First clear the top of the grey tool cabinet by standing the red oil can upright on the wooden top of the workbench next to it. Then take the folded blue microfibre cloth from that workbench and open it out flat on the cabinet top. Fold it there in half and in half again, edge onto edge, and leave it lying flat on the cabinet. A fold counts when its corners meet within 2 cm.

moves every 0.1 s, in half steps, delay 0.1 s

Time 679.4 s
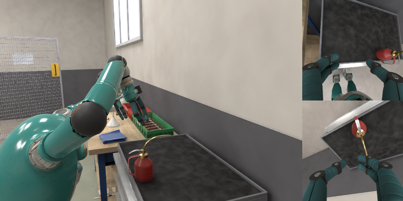C512 R495564450542591497509499600019t500481643i512517645m488517645e459545387 L464581526542589485524473407066t500542645i512459647m488459647e425561601

R553518435502512487500t500496502 L534494401509500509500e552444405
R550518435502510487500 L533494402509500509500e542446402
R550520435500510487500 L533496402509500509500e541460395
R552520436500512487500 L534494401509500509500
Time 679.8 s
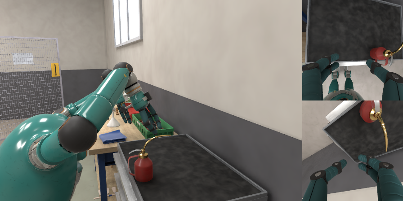C512 R507568436550586494518497598027t500477645i512521646m488521646e454552377 L471580504535593492526482405066t500542645i512459647m488459647e436550578

R553524435502512487500 L534496401510500512500e524466385
R553520435502512487500 L533494402508500511500e510464385
R550520435502512487500 L533494402509500509500
R552520436502510487500 L533494402509500509500
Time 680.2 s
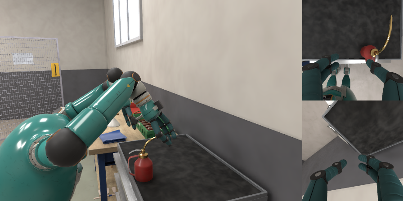C512 R519572421557582490526493596027t500477645i512522646m488522646e449558371 L478579483526596500527492404066t500542645i512459647m488459647e441543551

R547520441502510487500 L532496409507500508500
R542518447501510489500 L528496418505500507500
R536514455500508491500 L523496431506500505500
R522508473 L513498460
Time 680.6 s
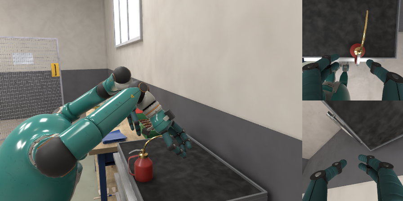C512 R529576409562577487532491594027t500477645i512522646m488522646e445561367 L485578465520598505527500404066t500542645i512459647m488459647e438544523

L504500488500500500500
L503498504
hold
L501500498
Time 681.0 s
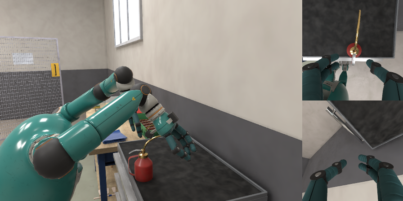C512 R530577408562577486533490594027t500477645i512522646m488522646e445561367 L485578463520598506527500404066t500542645i512459647m488459647e437545520

hold
L503520499500502500500
L510554498500504500500
L514574498500504500500
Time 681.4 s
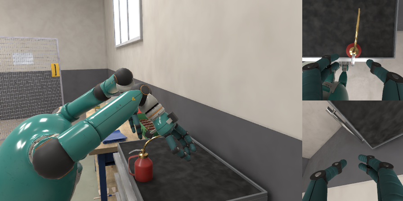C512 R529577408563577486532490594027t500477645i512522646m488522646e445561367 L486584463520598505526500403066t500542645i512459647m488459647e439547522

L515574496500504500500
L514566498
L511556501500502500500
L510548503t500492500i500508500m500508500
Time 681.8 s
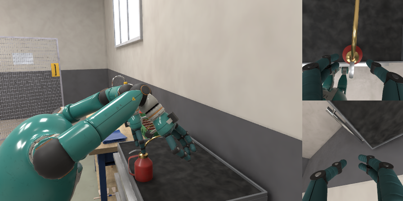C512 R529577408562577486532490594027t500477645i512522646m488522646e445561367 L489599462520598505524500403066t500542645i512459647m488459647e443554525

L508538502t500488500i500512500m500512500
L504526500t500488500i500512500m500512500
L502512501t500488500i500512500m500512500
Lt500488500i500513500m500513500
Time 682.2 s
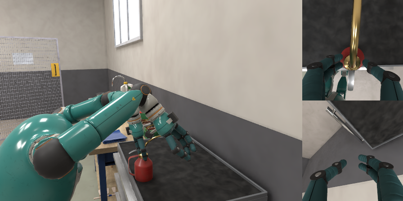C512 R530577408562577486532490594027t500477645i512522646m488522646e445561367 L490605463520598505524500403041t500530646i512471647m488471647e445557526

Lt500497499i500503499m500503499
Lt500489496i500508497m500508497
Lt500480492i500514495m500515494
Lt500473489i500519493m500520493
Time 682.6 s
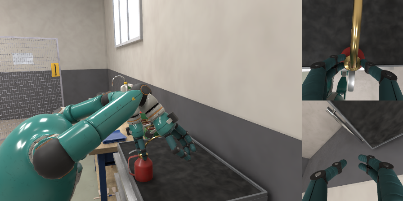C512 R530577408562577486533490594027t500477645i512522646m488522646e445561367 L490605463520598505524500403031t500525645i512477646m488476646e445557526

Lt500475490
L500498500t500475490i500519494m500521493
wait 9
L500496500
hold
hold
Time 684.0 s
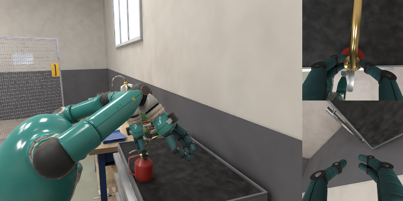C512 R530577408562577486533490594027t500477645i512522646m488522646e445561367 L490605463520598505524500403031t500524645i512477646m488476646e445557526

hold
L498458504
L496422513
L490426538500494500500
L486454564500486500500
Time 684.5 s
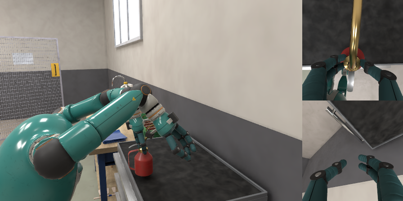C512 R530577408563577486532490594027t500477645i512522646m488522646e445561367 L489594465520598505524500403031t500524645i512477646m488476646e443551528

L484478586500482500500
L481492598500482500500
L478496603500482500500
L478496603500482500500e481476600
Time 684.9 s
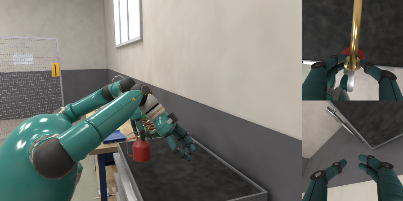C512 R530577408562577486532490594027t500477645i512522646m488522646e445561367 L486590484520598507536500407031t500524645i512477646m488476646e444549549

L479498601499480502500e473474594
L478496603501480503500
L479496601501482503500
L479496601500482500500
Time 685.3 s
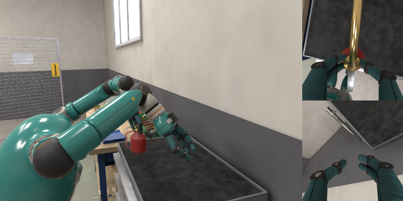C512 R529577408562577486532490594027t500477645i512522646m488522646e445561367 L481590507518598510550500413031t500524645i512477646m488476646e438545570

L477496600500480500500
L474498601502480501500
L473498598502482501500
L472500598499482502500e445504575
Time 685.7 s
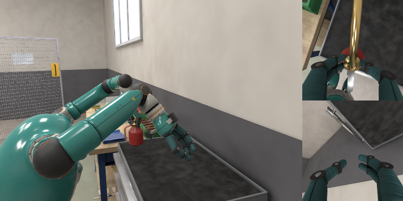C512 R530577408562577486532490594027t500477645i512522646m488522646e445561367 L475590529517598513562500421031t500524645i512477646m488476646e429547588

L468500596499482502500
L464500596502480501500
L461498592502480501500
L458502593500482500500
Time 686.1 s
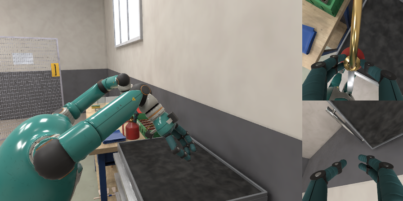C512 R530577408563577486532490594027t500477645i512522646m488522646e445561367 L468590551515598515572500431031t500524645i512478646m488476646e415549603

L457502590500482500500
L457502590501484503500
L454504589501484503500e421512543
L451504590500484500500
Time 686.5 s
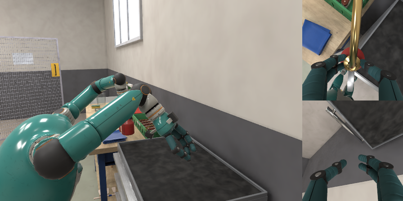C512 R530577408562577486532490594027t500477645i512522646m488522646e445561367 L458591571512598517581500441031t500524645i512478646m488476646e398553614

L447504588500484500500
L446506587500484500500
L447504585500484500500
L444506586502482501500
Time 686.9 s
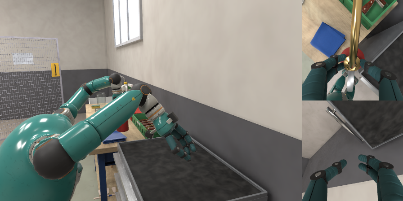C512 R530577408562577486532490594027t500477645i512522646m488522646e445561367 L447593591511598518587499452031t500524645i512478646m488476646e379558621

L440506584502482501500
L439506582499484502500
L438506581499484502500
L437508582500484500500
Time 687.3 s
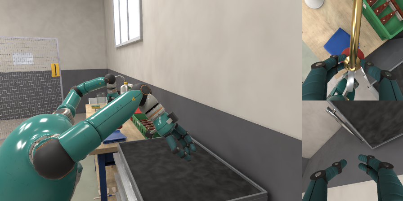C512 R529577408562577486532490594027t500477645i512522646m488522646e445561367 L435594607508598519592500462031t500524645i512478646m488476646e365561622

L437508582500484500500
L436508580502484501500
L436508580502484501500
L435508582500484500500e445516484
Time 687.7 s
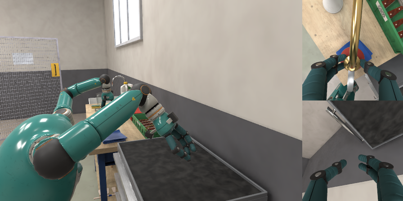C512 R530577408562577486532490594027t500477645i512522646m488522646e445561367 L420597628505598520597500475031t500524645i512478646m488476646e344565618

L436508580500482500500e453516486
L437508582500482500500e459510484
L438510581502484501500e465506485
L441512574502484501500e473506487
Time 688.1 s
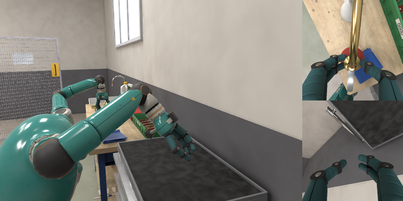C512 R529577408562577486532490594027t500477645i512522646m488522646e445561367 L405599646503598520599500488031t500524645i512478646m488476646e335567615

L448518564500486500500e479504489
L459528551500488500500e482504491
L474538534e484504492
L486550520502498501500e487506494
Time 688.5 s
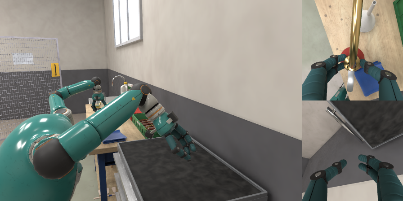C512 R529576408563577486532490594027t500477645i512522646m488522646e445561367 L395604659501598520600500498031t500524645i512477646m488476646e331568613

L496556507
L499556502
L498534499
L501508498
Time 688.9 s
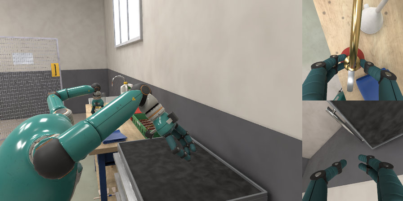C512 R530577408562577486532490594027t500477645i512522646m488522646e445561367 L394617661500598520600500498031t500524645i512477646m488476646e329569612

L501498498
hold
hold
L501502498
L501506498
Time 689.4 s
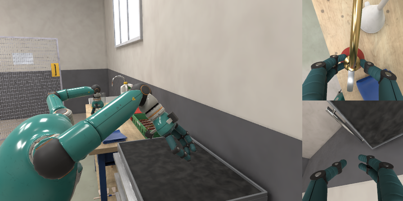C512 R530577408562577486532490594027t500477645i512522646m488522646e445561367 L394617661500598521600500498031t500524645i512477646m488476646e329569612

L500506500
L500506500
L500508500
L500498500
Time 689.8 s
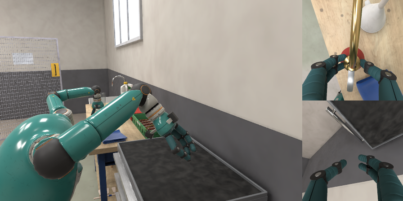C512 R530577408562577486532490594027t500477645i512522646m488522646e445561367 L394619661501598521600500498031t500524645i512478646m488476646e329569612

hold
L500498500
hold
hold
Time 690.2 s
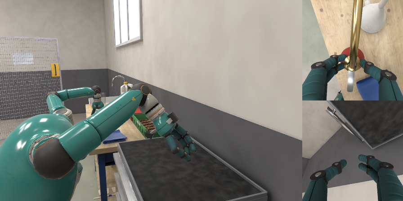C512 R530577408562577486533490594027t500477645i512522646m488522646e445561367 L394619661500598521600500498031t500524645i512478646m488476646e329569612

hold
L500500500t500478492i500516495m500518495
Lt500491497i500507498m500508498
Lt500501500i500499500m500499500
Lt500502500i500498500m500498500
Lt500502500i500497500m500497500
Lt500503500i500496500m500496500
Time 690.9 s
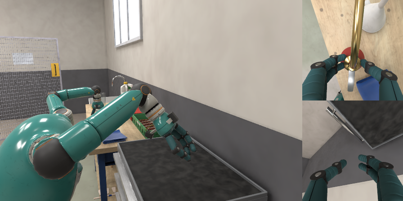C512 R530577408562577486532490594027t500477645i512522646m488522646e445561367 L394619661500598521600500498035t500527645i512476646m488474646e329569612

Lt500509500i500490500m500491500
Lt500510500
Lt500506500i500493500
hold
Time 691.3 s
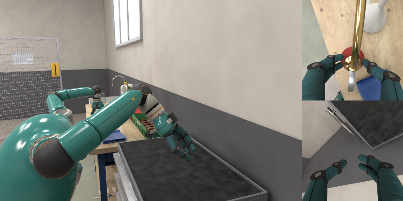C512 R529577408562577486532490594027t500477645i512522646m488522646e445561367 L394619661500598521600500498051t500535645i512467646m488466646e329569612

Lm500499500
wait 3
L500498500
L498472495
L498440486
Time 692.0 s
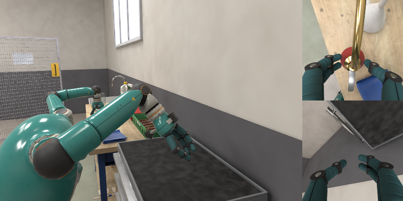C512 R530577408562577486533490594027t500477645i512522646m488522646e445561367 L394618661500598521600500498054t500536645i512466646m488465646e329569612

L504428478
L513430473500498500500
L537452462496490500500e530498517
L557478448491482500500e546498525
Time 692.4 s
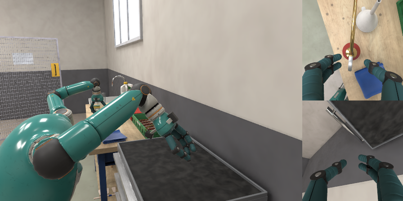C512 R529577408562577486533490594027t500477645i512522646m488522646e445561367 L397602654500598520600499501054t500536645i512466646m488465646e332567613

L573494438489478499500
L579500434489476499500
L579506435487476498500
L579514436487478498500
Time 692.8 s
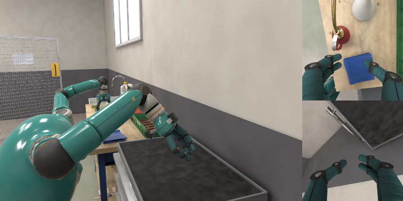C512 R529577408562577486533490594027t500477645i512522646m488522646e445561367 L414602640498599511598499518054t500536645i512466646m488465646e344565619

L572526440489480499500
L569538443491482500500
L564552447492484498500
L561564450494486499500
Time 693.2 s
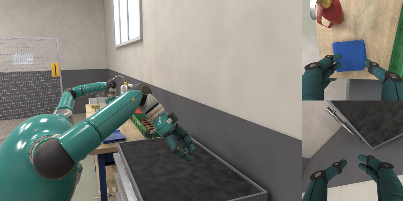C512 R530577408562577486533490594027t500477645i512522646m488522646e445561367 L429611627498600504595501532054t500536645i512466646m488465646e357564622

L557570452494486499500
L554572455495488497500
L535550470496492498500
L512518488
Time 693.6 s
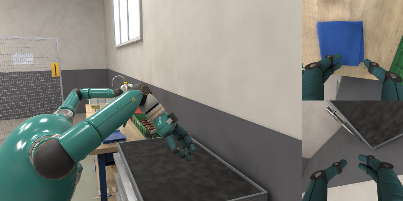C512 R530577408562577486533490594027t500477645i512522646m488522646e445561367 L440625617497600500592503540054t500536645i512466646m488465646e367566624

hold
hold
L500510500t500498500i500502500m500502500
L501520498t500490500i500511500m500511500
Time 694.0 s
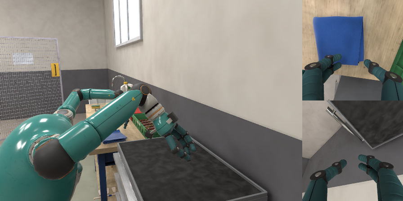C512 R529577408562577486532490594027t500477645i512522646m488522646e445561367 L440626617498600500592502540053t500536645i512466646m488465646e367566624

L500522500t500488500i500512500m500512500
L500522500t500498500i500501500m500502500
L501522498t500489497i500508498m500508498
L501524498t500499500i500501500m500501500
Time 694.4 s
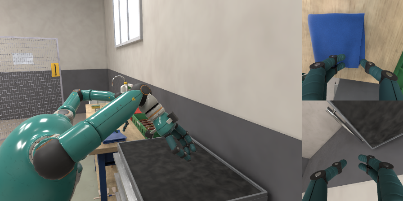C512 R529577408562577486532490594027t500477645i512522646m488522646e445561367 L440631617498600499591502540037t500527645i512474646m488473646e367567624

L498524499t500488497i500510498m500510498
L498522499t500500502i500501501m500501501
L500522500t500495499i500504499m500504499e503496499
L501524498t500504502i500498501m500498501
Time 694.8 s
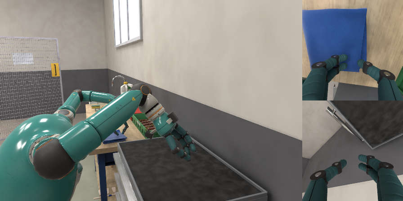C512 R529577408562577486533490594027t500477645i512522646m488522646e445561367 L440636616498600499591502540025t500521645i512479646m488479646e367567624

L503522499i500498501
L499522502
L499512502
hold
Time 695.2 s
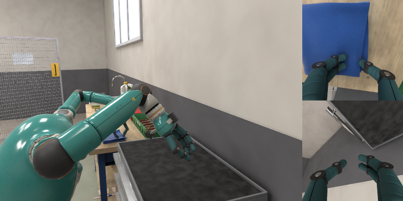C512 R530577408562577486533490594027t500477645i512522646m488522646e445561367 L440640616498600499592502540027t500523645i512478646m488479646e368568624

hold
Lt500496500i500503500m500503500
Li500504500
L500500500t500496500i500504500m500504500
L500500500t500495500i500505500
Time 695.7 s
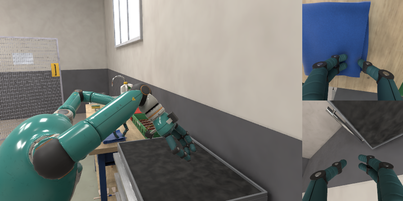C512 R529577408562577486532490594027t500477645i512522646m488522646e445561367 L440640616498600499592502540022t500520645i512481646m488481646e368568624

Li500505500m500504500
Lt500495500i500505500
Lt500495500i500505500m500504500
Lt500495500i500506500m500504500
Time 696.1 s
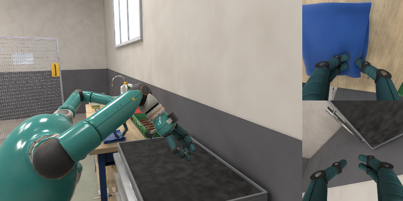C512 R529577408562577486532490594027t500477645i512522646m488522646e445561367 L440640616498600499592502540015t500516646i512484647m488483646e368568624

Lt500494500i500506500m500504501
Lt500494499i500507499m500505500
Lt500494500i500507499m500506500
Lt500494499i500507499m500507499
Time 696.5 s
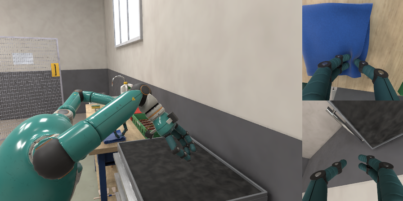C512 R529577408562577486532490594027t500477645i512522646m488522646e445561367 L440639616498600499592502540008t500511646i512488647m488485647e368568624

Lt500494499i500507499m500507499
Lt500493499i500508499m500507499
Lt500498499i500505499m500507499
Li500503498m500508499
Lt500489495i500511495m500510496
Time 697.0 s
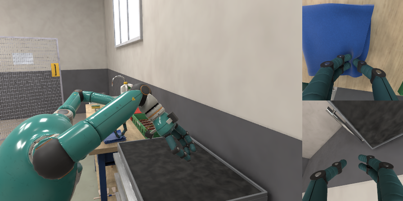C512 R529577408562577486532490594027t500477645i512522646m488522646e445561367 L440639616498600499592502540003t500510647i512490649m488489648e368567624

Lt500480490i500517492m500515492
Lt500473485i500522489m500520489
Li500521490
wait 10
L498478499
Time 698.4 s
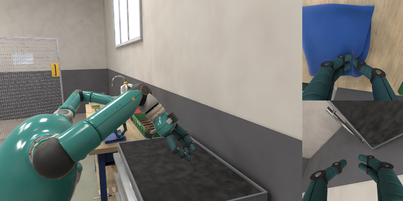C512 R529577408562577486532490594027t500477645i512522646m488522646e445561367 L440639616498600499592502540000t500507646i512492647m488492647e368568624

L498456499
L497446496m500518491
L497444496
L497444496
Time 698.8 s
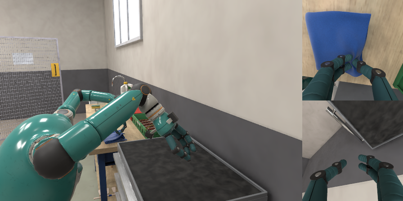C512 R529577408562577486533490594027t500477645i512522646m488522646e445561367 L440630616498600500592502540000t500507646i512492647m488492647e366566624

L496448498
L498468499
hold
hold
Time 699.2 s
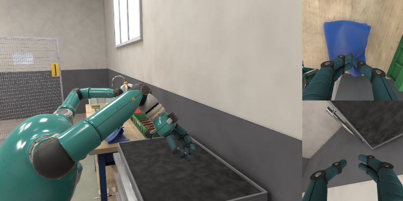C512 R529577408563577486533490594027t500477645i512522646m488522646e445561367 L439621616498600500592502540000t500507646i512492647m488492647e366565624

hold
L500500500
hold
L500502500
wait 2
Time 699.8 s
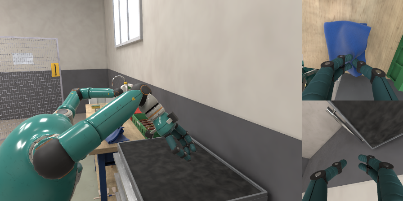C512 R529577408562577486532490594027t500477645i512522646m488522646e445561367 L439622616498600500592502540000t500507646i512492647m488492647e366565624

hold
L514524503
L527548504
L529556505
L522554504t500477486i500520490
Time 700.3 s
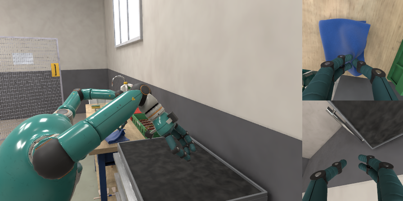C512 R529577408562577486532490594027t500477645i512522646m488522646e445561367 L442627616498600499592502540000t500507646i512492647m488492647e369566624

L514544503t500485491i500512493m500510494
L511530501t500503497i500497498m500496498
Lt500515500i500486500m500487500
Lt500517500i500485500m500485500
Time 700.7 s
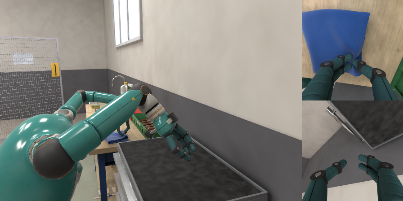C512 R529577408562577486532490594027t500477645i512522646m488522646e445561367 L446637617498600499592502540001t500509644i512491646m488490645e373568625

L500496500t500517502i500484501m500485502
L500494500t500507501i500488500m500493501
Lt500501500i500494500m500498500
L500496500i500501500m500501500
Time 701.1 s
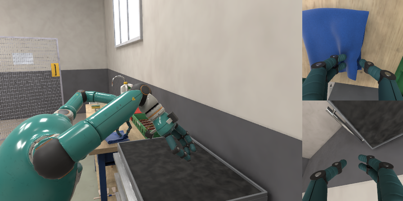C512 R529577408562577486532490594027t500477645i512522646m488522646e445561367 L446636617498600499592502540032t500525646i512476646m488476647e373568625

L500494500
Lm500501500
L500498500i500502500
hold
